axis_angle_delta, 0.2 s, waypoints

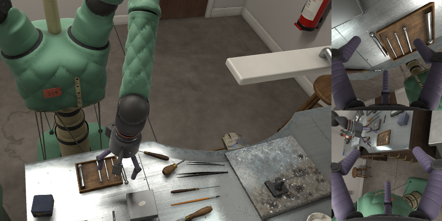R 390 -227 230, 65 58 -49, 50 -81 -29, 102. L 607 119 57, 2 -15 -99, 4 -99 15, 102. Camera 1108 7 873, -61 29 -74, 31 95 11

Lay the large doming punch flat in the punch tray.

right position: 0.0 0.0 0.0; rotation: -0.41 -0.91 -0.10 0.1
left position: 0.0 -0.4 -1.5
